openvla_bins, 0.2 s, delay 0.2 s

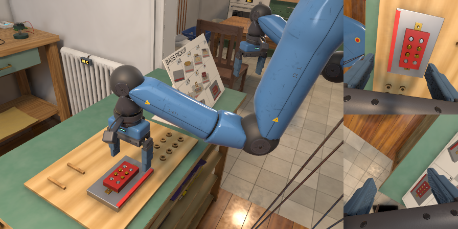R 311 -174 1060, -5 84 54, -95 12 -28, 94. L -110 116 694, -5 84 54, -86 -31 40, 94. Base. Camera 598, 5 -84 -54

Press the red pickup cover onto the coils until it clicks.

done
